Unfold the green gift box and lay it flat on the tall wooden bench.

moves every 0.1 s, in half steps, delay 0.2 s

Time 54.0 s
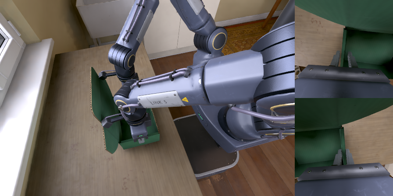C554 R475636356497599510477489597010e513535405 L488636304503599490476510597023e545533283

hold
R502500500500500500497
L502498500500500502504
L501498504502500502496
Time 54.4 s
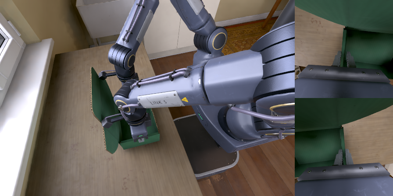C554 R475636356497599510477489597009e513535405 L488636303503599490476511596011e544533283

hold
L502498502500500500500
L502498502500500500504
hold
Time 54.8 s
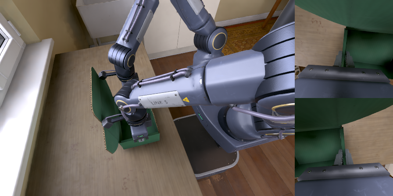C554 R475636356497599510477489597009e513535405 L488636303503599490476511597012e545533283

hold
hold
L502498502500500500504
hold
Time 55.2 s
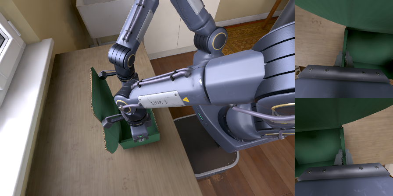C554 R475636356497599510477489597009e513535405 L488636303503599490476511597009e545533283

hold
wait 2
R502500498498498500500 L501498504502500500500
R502500498492498498500 L501498504508500502500
R502500498486500497500 L499498504516500504500
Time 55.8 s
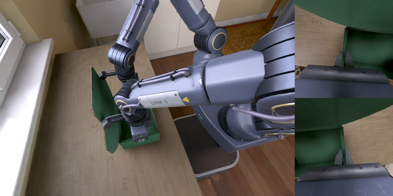C554 R475636356497600510477490597009e513535406 L488636303503599490476510597009e545533283

R502498498479500495500 L499498504521500505500
R502498498475500494497 L499498504527500508500
R502496498473500494500 L499496504529500509500
R503496497471500493500 L500496502529500509500
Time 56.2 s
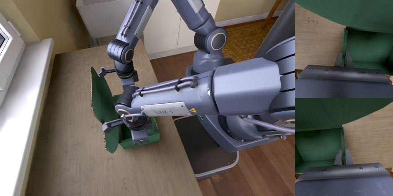C554 R474636357501600496477504597009e513535412 L488636303499600504476496597009e548533277

R503496497471500493504 L499496504529498507500
R503496497471498493500 L501498504529498507500
R503496497471498493500 L501498504529500509500e517518453
R505496497469500493504 L501496504531500507500
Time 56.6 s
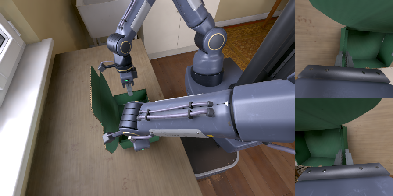C554 R474636356505597477477524594010e514537421 L487636303495597523477476594010e552534269

R505496497469500491500 L501496504531500507500
R502496498471500493504 L501496504529498507504
R503498497480500496500 L501496504519498506500
L501498504
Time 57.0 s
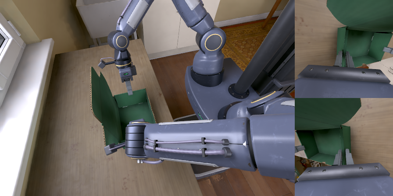C554 R474635357510590457479544587012e514541431 L488635303490590543478456587011e555538259

hold
hold
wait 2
L501500504510500502500
L502498502518500504500
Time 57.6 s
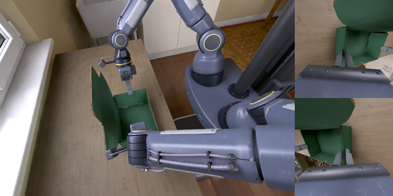C554 R474635357510589455479546586012e514541432 L488635303489589545479454586011e556539258

L502498502521500505500
L502496502521500505500
L502496502521500505500
L502498502520500504504
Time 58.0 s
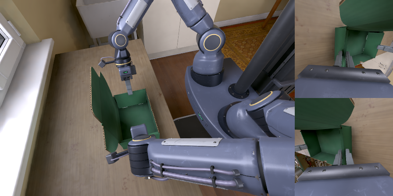C554 R474635356511589455479546586012e513542432 L488635303487583554480445581011e558542253

hold
L502498502506500501500
hold
hold
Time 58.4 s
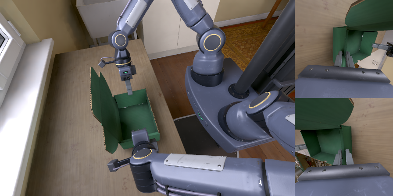C554 R474635356511589455479546586012e513542432 L488635303485577562482437575011e559545249

hold
hold
L503498505502500500516
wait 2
L501500504
hold
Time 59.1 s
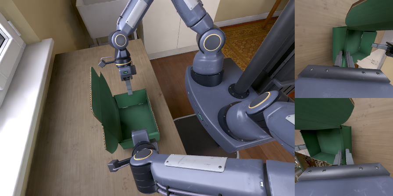C554 R475635356511589455479546586012e513542432 L488634303485577562482436575020e559545249

hold
L502498500492500498500
L504498501480500496500
L503498503471500493500
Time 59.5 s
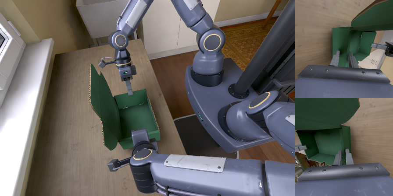C554 R475635356511588455479547586011e513542432 L488635303486578561481437576027e558544250

L502498502467500493500
L500498500463500492500
L502500500463500492500
L502500500463500492500
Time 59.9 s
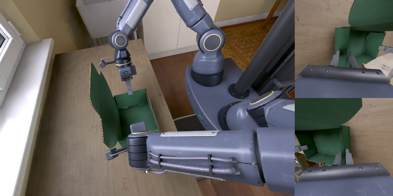C554 R475635356511588455479547586011e513542432 L488635304491591541478458588027e555537261

L500500498465500492500
L502502498463500492500
L502502498463500492500
L502502498463500492500
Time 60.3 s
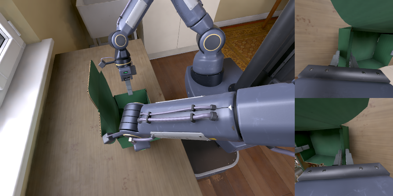C554 R475635356511588455479547586010e513542432 L488635304497599515476485596027e551533272

L502502500465500492500
R502498500500500500504 L502500500465500492500
L500500500466500494500
L500500500468500495500
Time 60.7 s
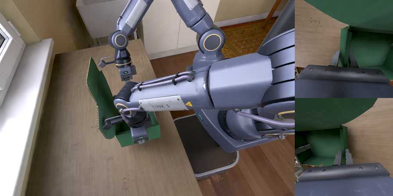C554 R475635356511589455479546586010e513542432 L488636303504599487476513596027e544533284

L502500498473500494500
L502500498480500496500
hold
hold
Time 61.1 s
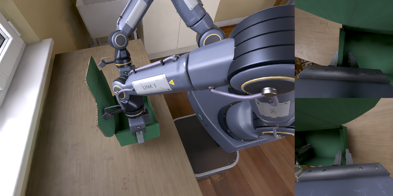C554 R474635357511589456480546587010e513542431 L487636303508594467477534591028e539534292

hold
R503496497496498499508
hold
hold
hold
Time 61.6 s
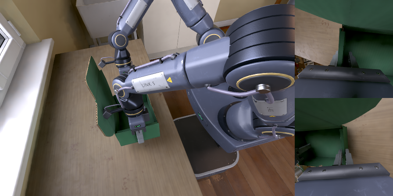C554 R474635357511589455479546586010e513542432 L487636303508594467477534591028e539534293

R503498495498500502508
hold
R503496497
hold
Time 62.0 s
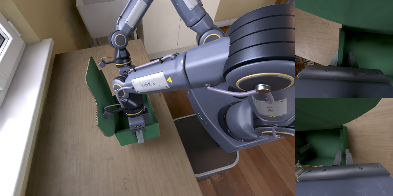C554 R474635357511588455479547586011e513542432 L487636303508594467477534591028e539534293

hold
hold
R503498497504500501500
R503498497510500502500
R503498497516500504500
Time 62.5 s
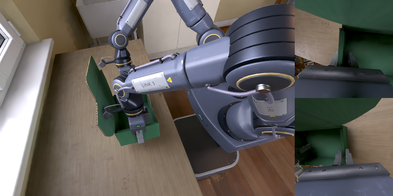C554 R474635357510589456479545587010e513541431 L487636303508594467477534591028e539534293

R503498497520498504500
R502498498521498507500
R502498498523500507500
R502498498521500505500 L503500503
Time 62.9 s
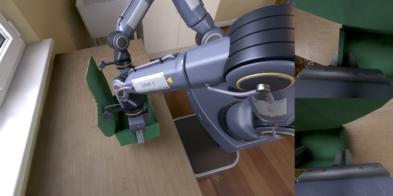C554 R474635357507595469477532592010e514538425 L487636303508594467477534591028e539534293

R502498498520500504500
R502498498516500504500
R502498498511500505500
Re495502497
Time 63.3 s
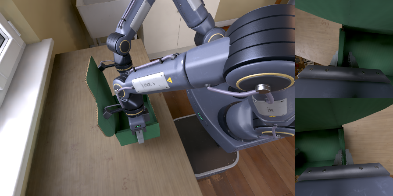C554 R474635357504598483477518596011e514536418 L488636303508594467477534591028e539534293

hold
hold
R503498497
L502498502500500500505
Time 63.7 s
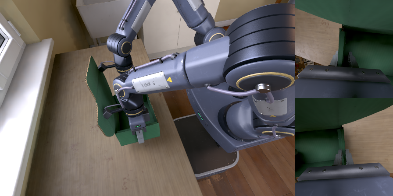C554 R474635357503599485477516596011e514536418 L488636303508594467477534591028e539534293

hold
hold
L502500502
hold
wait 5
